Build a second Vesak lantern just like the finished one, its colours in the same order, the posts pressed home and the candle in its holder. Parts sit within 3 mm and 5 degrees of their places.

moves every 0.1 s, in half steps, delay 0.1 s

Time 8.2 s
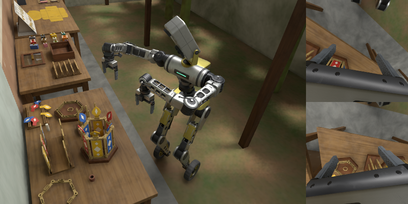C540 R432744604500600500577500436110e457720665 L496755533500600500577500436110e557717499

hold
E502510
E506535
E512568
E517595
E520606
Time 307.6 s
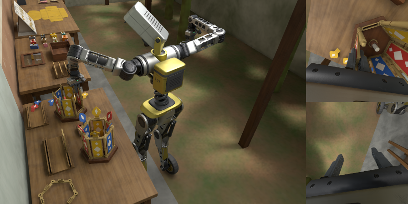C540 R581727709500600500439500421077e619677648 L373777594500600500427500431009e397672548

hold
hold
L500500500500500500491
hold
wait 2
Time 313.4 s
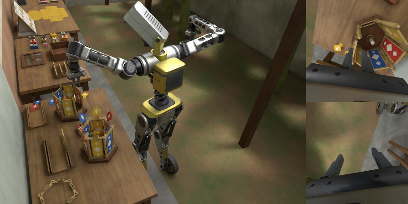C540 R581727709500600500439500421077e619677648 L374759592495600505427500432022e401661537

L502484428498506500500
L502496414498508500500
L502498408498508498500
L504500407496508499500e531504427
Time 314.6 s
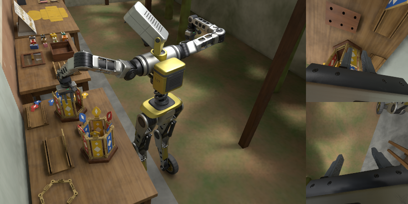C540 R581727709500600500439500421077e619677648 L376755538497600502417499444026e421656500

L504500405498508498500
L502498406498508500500
L502498406496508501500
L502500408496508501500
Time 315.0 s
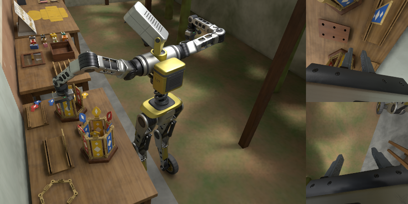C540 R581727709500600500439500421077e619677648 L377755518498600501414499449023e429654494

L503500410498506498500
L503504412498506498500
L503510420498506498500e511510486
L501524441498506500500
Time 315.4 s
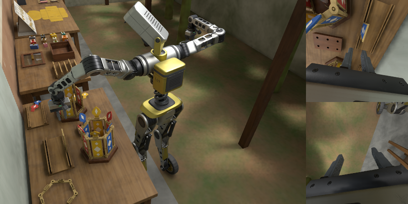C540 R581727709500600500439500421077e619677648 L378755499498600500412498453023e434655489

L501536461
L500544482
L498544492498500500500
L500534500
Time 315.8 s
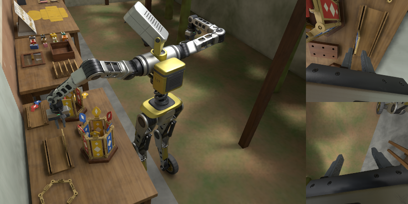C540 R581727709500600500439500421077e619677648 L378762490498600499410498456023e433659487

L500520500
L500510500
hold
L500500500
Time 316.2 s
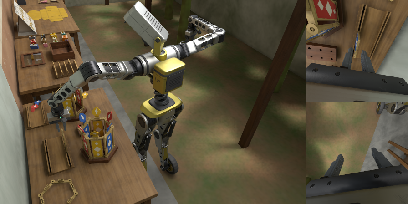C540 R581727709500600500439500421077e619677648 L378767490498600499410497456023e431662487

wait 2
L500504500
L500510500
L500520500500500498500
L500528500502502498500
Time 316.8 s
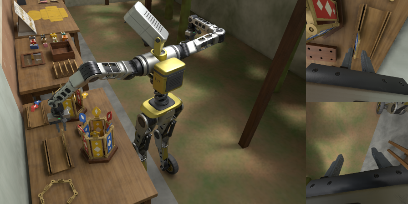C540 R581727709500600500439500421077e619677648 L378768490498600499410497456023e430662487

L500536500502502498500
L500538500
L500534500
L502528500
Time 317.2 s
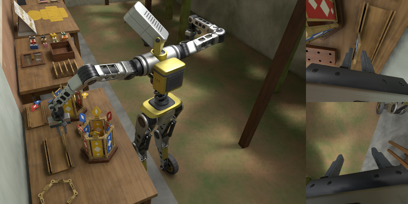C540 R581727709500600500439500421077e619677648 L378775489499600499410499457023e427667487

L500518498
L500512500
hold
hold
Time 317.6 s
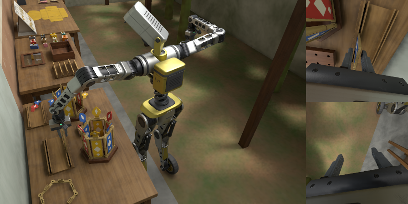C540 R581727709500600500439500421077e619677648 L378779489499600499410499457023e425670487

hold
L500500500500500500477
hold
hold
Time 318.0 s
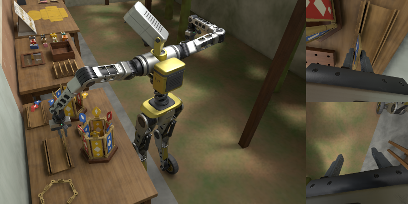C540 R581727709500600500439500421077e619677648 L378779489499600499410499456006e425670487

hold
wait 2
L500496500
L500490500
L500482500
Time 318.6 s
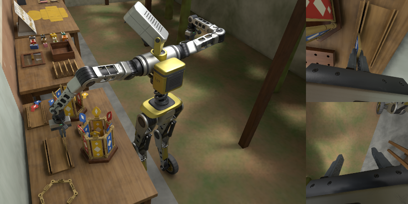C540 R581727709500600500439500421077e619677648 L378779489499600499410499456005e425669488

L502472502
L502460502
L502446500
L500430500
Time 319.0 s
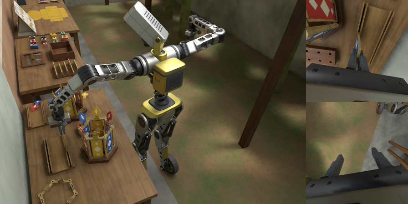C540 R581727709500600500439500421077e619677648 L378772489499600499410499457005e428666487

L500414500e533454504
L500404500
L500398500
L500398500
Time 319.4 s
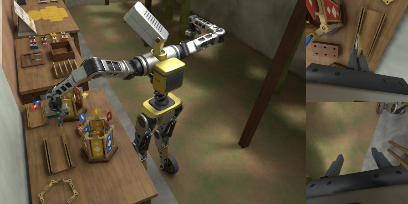C540 R581727709500600500439500421077e619677648 L378753489499600499410499457005e435657487

L500400502
L500408508e529466511
L498418519
L492442540
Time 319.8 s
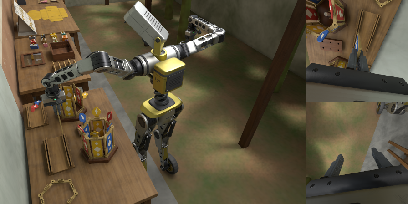C540 R581727709500600500439500421077e619677648 L378733491499600499410499457005e444649488

L488466562e493498505
L485486578500502498500
L485496589500504500500
L490500594500510500500
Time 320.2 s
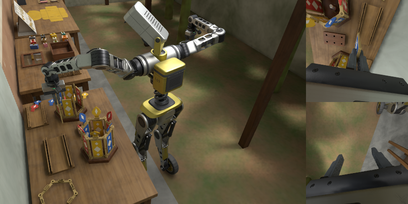C540 R581727709500600500439500421077e619677648 L375726504500600499410499457005e443647491

L494500595502518500500
L498500594502524500500
L502502593502530500500
L504500593500532500500e467502521
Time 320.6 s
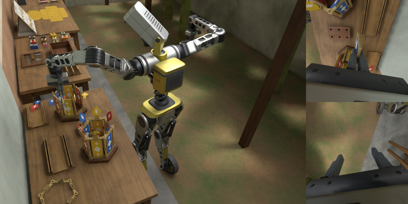C540 R581727709500600500439500421077e619677648 L374726524500600499404499470005e436647495

L506498593500532500500
L506498593502532500500
L504500593502532500500e459510530
L504500593502530500500
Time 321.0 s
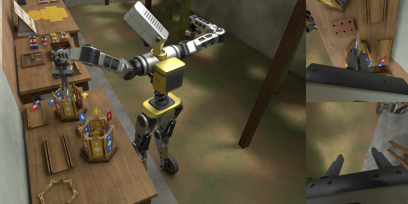C540 R581727709500600500439500421077e619677648 L376726544500600499400500494005e429648499

L504500595502530500500
L504500593502532500500e456506547
L505502587500530500500
L504510575500524500500
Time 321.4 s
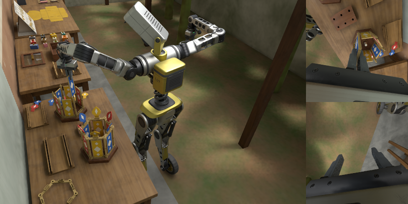C540 R581727709500600500439500421077e619677648 L376726564500600499401500517005e419649508

L503522558502520500500
L501542535502512500500
L501560516
L501574506500502500500
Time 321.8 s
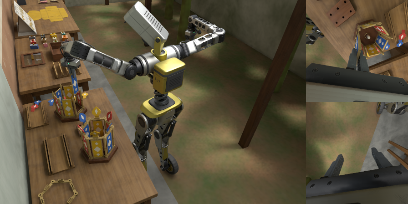C540 R581727709500600500439500421077e619677648 L377732574500600499404501529005e413651517

L500582500e477522519
L500586498
L502586498
L502584500
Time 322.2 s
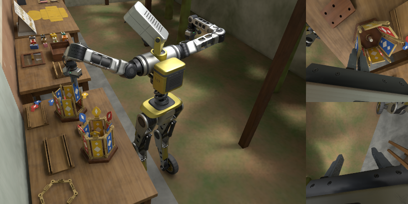C540 R581727709500600500439500421077e619677648 L377750575501600499404501529005e408656521

L500578500e479528527
L500564500
L500550500
L500534500
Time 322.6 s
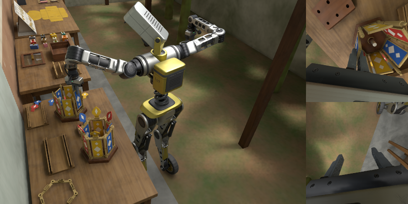C540 R581727709500600500439500421077e619677648 L378765574501600499404501529005e403663526

L500522500
L498512500
L498508500
L500504500
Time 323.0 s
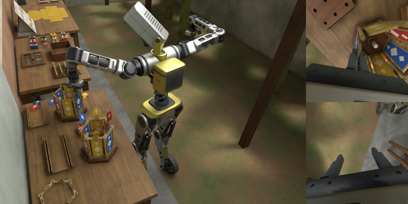C540 R581727709500600500439500421077e619677648 L377770575500600499404501529005e401665528

hold
hold
L500500500
L498502502
L498504502
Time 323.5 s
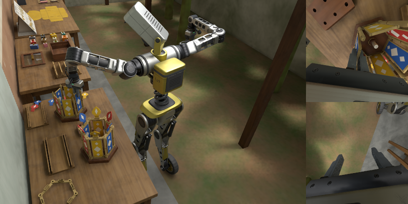C540 R581727709500600500439500421077e619677648 L377770575500600499404501529005e401666529

L496506503
L498506500
L498506500
hold
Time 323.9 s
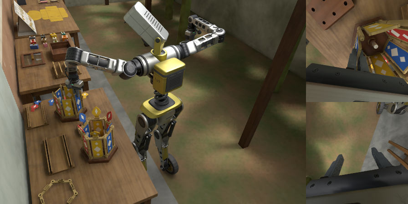C540 R581727709500600500439500421077e619677648 L377771575500600499404501529005e400666529

hold
hold
L500502500
L500506500
L500508500
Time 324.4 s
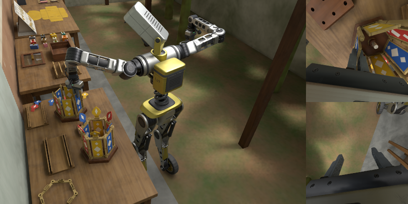C540 R581727709500600500439500421077e619677648 L377772575500600499404501529005e400667530

L500508500
L500506500
hold
hold
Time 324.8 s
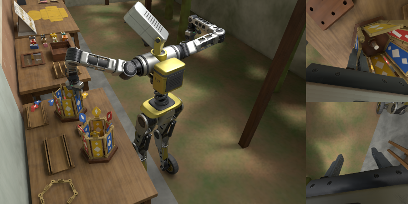C540 R581727709500600500439500421077e619677648 L377774575500600499404501529005e400667530

hold
L500504500
L500508500
L500510500
L500510500
L500510500
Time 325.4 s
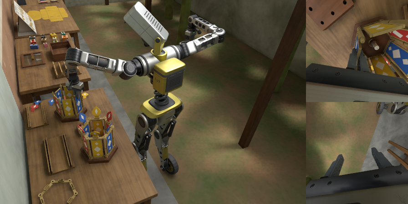C540 R581727709500600500439500421077e619677648 L377775575500600499404501529005e399668531

L500508502
hold
L500502500
hold
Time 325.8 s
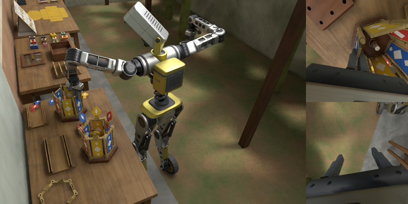C540 R581727709500600500439500421077e619677648 L377776575500600499404501529005e399669532

hold
L500502500500500500514
L500502500500500500504
hold
hold
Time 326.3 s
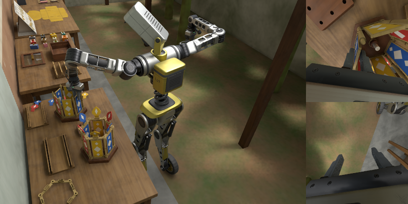C540 R581727709500600500439500421077e619677648 L377777575500600499404501529008e399669532

hold
hold
hold
L500500500500500500508
hold
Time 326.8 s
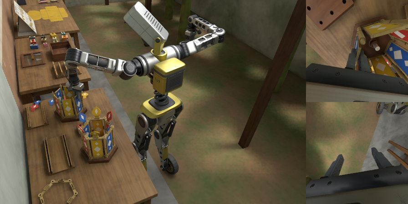C540 R581727709500600500439500421077e619677648 L377777575500600499404501529009e399669532

L500498500
hold
L502498500500500500505
L502492500
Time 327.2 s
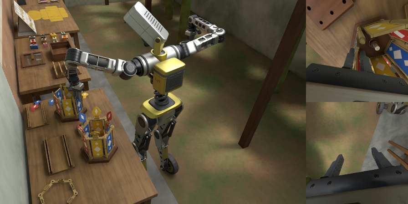C540 R581727709500600500439500421077e619677648 L377776575500600499404501529022e399669532

L500482500
L498468500e508480488
L498456500
L498446500500498500500
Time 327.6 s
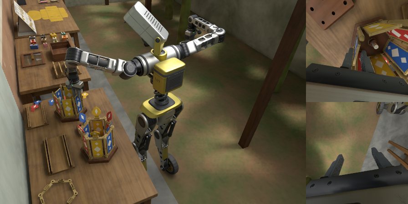C540 R581727709500600500439500421077e619677648 L377771575500600499404500529022e400667530

L497442496500496500505
L491434496500490500500e520472476
L487428494500484500500
L482422491500478500500
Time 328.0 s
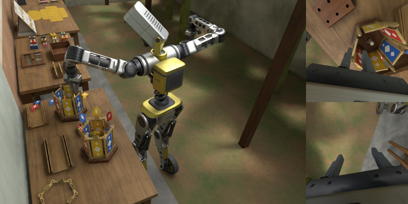C540 R581727709500600500439500421077e619677648 L375758575500600500403500524027e403661525

L478418490500474500503e523470481
L478424490500474500500
L482434491500478500500
L489454494500484498500
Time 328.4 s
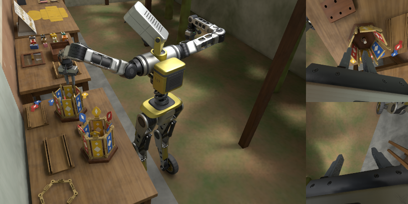C540 R581727709500600500439500421077e619677648 L371742573500600500400500506030e408655520

L493472497500492498500
L496486501500496500500
hold
L500500500
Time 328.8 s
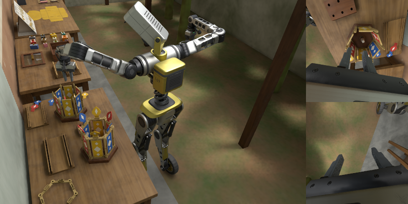C540 R581727709500600500439500421077e619677648 L370736572500600500400500500030e410654519

hold
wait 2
B496500500
B484500500
B468500500
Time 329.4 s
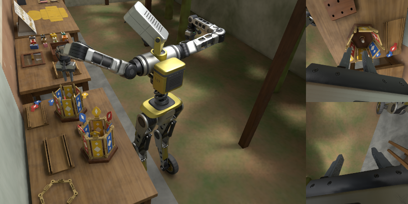C540 R581727709500600500439500421077e619677648 L370736572500600500400500500030e410654519

B454500500
B447500500
B447500500
B454500500
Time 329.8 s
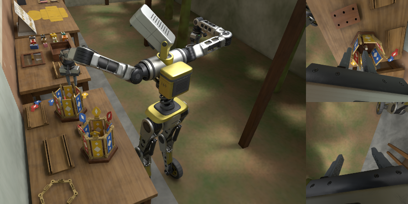C540 R592727695500600500439500421077e630677634 L381736558500600500400500501030e421654506

B466500500
B483500500
hold
hold
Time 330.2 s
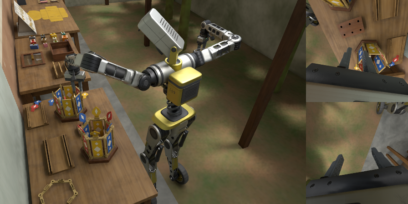C540 R602727683500600500439500421077e640677622 L391736546500600501400500501030e431654493

hold
hold
hold
hold
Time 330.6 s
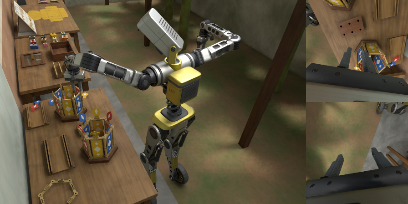C540 R601727684500600500439500421077e639677623 L390736547500600500400500501030e430654494

hold
R500506500e500506500 L500506500e500506500
R500520500e500520500 L500520500e500520500
R500538500e500536500 L500538500e500536500
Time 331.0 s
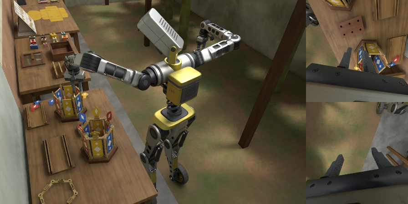C540 R601728684500600500439500421077e639677623 L390737547500600500400500501030e430654494

R500550500e500544500 L500550500e498546500
R500552500e500544500 L500552500e498548500
R500548500e500542500 L500550500e498546500
R500544500e500542500 L500544500e500544500
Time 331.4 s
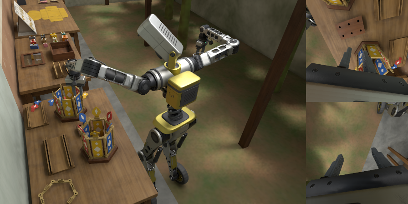C540 R601737684500600500439500421077e639685623 L390746547500600500400500501030e430663494

R500536500e500544500 L500534500e502540500
R500520500e500534500 L500520500e504528499
hold
hold
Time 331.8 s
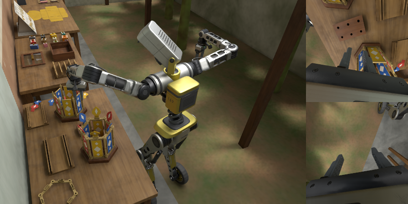C540 R601745684500600500439500421077e639694623 L390754547500600500400500501030e430671494

L500500500
hold
hold
L497500494
L493500487
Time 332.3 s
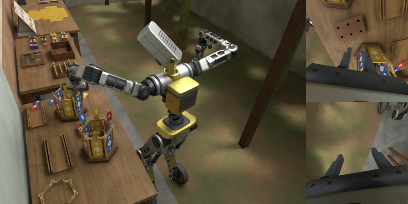C540 R601744684500600500439500421077e639694623 L390754547500600500400500501030e430671494

L484498472
L475496456
L466494439
L460494428
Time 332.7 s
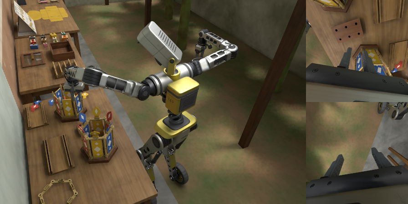C540 R601745684500600500439500421077e639694623 L387753542500600500400500500030e431673490

L454494423e508516470
L454494421
L456492423
L458494423
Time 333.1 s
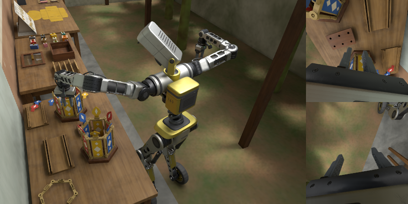C540 R601745684500600500439500421077e639694623 L378752526500600501400500501030e432677483

L469496423498496500500e507508482
L481498422498492500500
L497498421500488500500
L515502420500484500500
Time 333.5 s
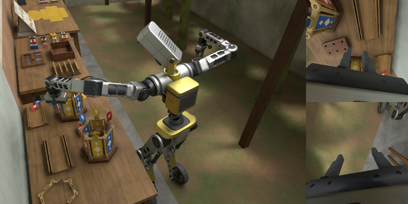C540 R601744684500600500439500421077e639694623 L371751509500600500400500498030e434679478

L527504417498482500500e539474472
L533504416498480500500
L534504416500478500500
L535506418500476500500
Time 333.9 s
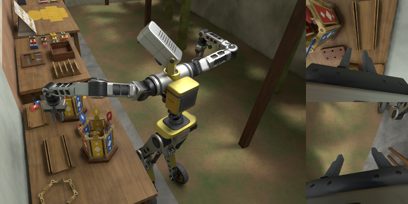C540 R601745684500600500439500421077e639694623 L376751492500600500401500485030e442676472

L535506418498478500500
L535504420498478500500e536484485
L533504420500478500500
L533504418500478498500
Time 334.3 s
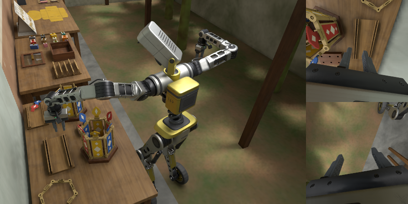C540 R601745684500600500439500421077e639694623 L383752474499600500405500469030e450672467

L533504418500478498500
L533504420500478500500e526494487
L533506420500478500500
L535508420498480500500
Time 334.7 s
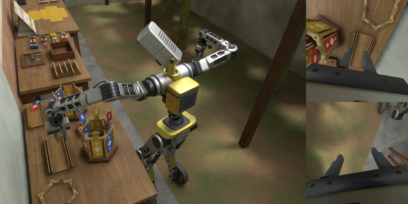C540 R601744684500600500439500421077e639694623 L390753457500600501411500454030e457672463

L532520424498484500500
L529532429500488500500
L527548438
L526558444e497528484
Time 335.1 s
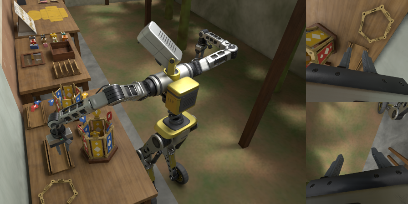C540 R601745684500600500439500421077e639694623 L397757441499600501418500443030e461674459

L523564451498498498500
L520564457498498500500
L514566469
L508566478
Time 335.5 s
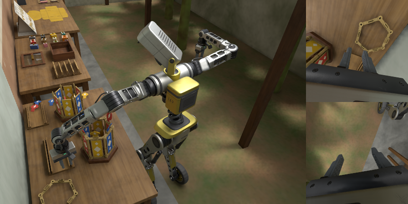C540 R601745684500600500439500421077e639694623 L402771430500600500419500442030e460681456

L504566489
R500500500 L504566497
L502566500
L502566500
